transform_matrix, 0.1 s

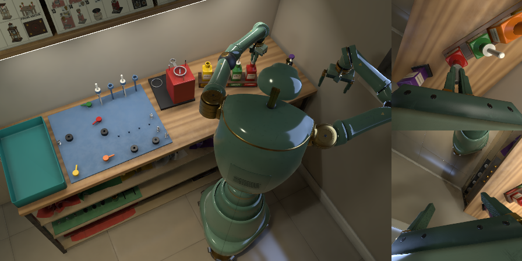R 397 -261 1186, 0 0 -100, 0 100 0, 110. L 637 149 996, -1 0 -100, 39 92 0, 9. Base. Camera -875 48 2451, 53 15 -83, 32 -95 4
right matrix: -1.000 0.000 0.001 0.397 0.000 1.000 -0.002 -0.261 -0.001 -0.002 -1.000 1.186; gripper: 0.110
left matrix: -0.920 0.393 -0.009 0.637 0.393 0.920 0.000 0.149 0.008 -0.004 -1.000 0.996; gripper: 0.009
base: 0.000 0.000 0.000

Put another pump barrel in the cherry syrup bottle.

left matrix: -0.920 0.393 -0.008 0.637 0.393 0.920 0.000 0.150 0.007 -0.003 -1.000 0.986; gripper: 0.000
